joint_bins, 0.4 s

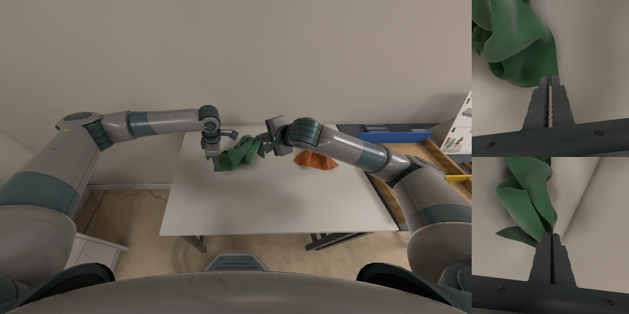R joints 55 41 -64 132 -145 81 -37, 603 -103 150, 64 31 -70, 63 31 71, 2. L joints 75 28 -90 107 75 -87 -9, 549 87 35, 0 0 -100, -100 -2 0, 6. Torso joints 736. Base. Head 0 52. Camera 131 -1 626, 61 0 -79, 0 -100 0

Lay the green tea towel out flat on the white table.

128 128 128 128 128 128 128 0 127 125 128 118 127 130 121 107 128 128 128 128 128 128
